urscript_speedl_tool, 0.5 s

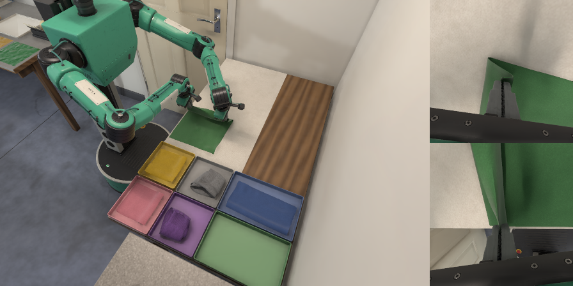R -132 942 991, 14 95 29, -40 32 -86, 3. L 53 937 896, 14 94 30, -40 33 -86, 2. Base. Camera 1013, 0 79 61, 100 0 0

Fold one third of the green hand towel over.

speedl(in_tool([0.000, -0.007, -0.001, -0.03, 0.00, 0.00]), a=5) # right
rq_move(254) # right
speedl(in_tool([0.001, -0.007, 0.000, -0.03, 0.00, 0.00]), a=5) # left
rq_move(255) # left
set_base([0.000, 0.000, 0.000])
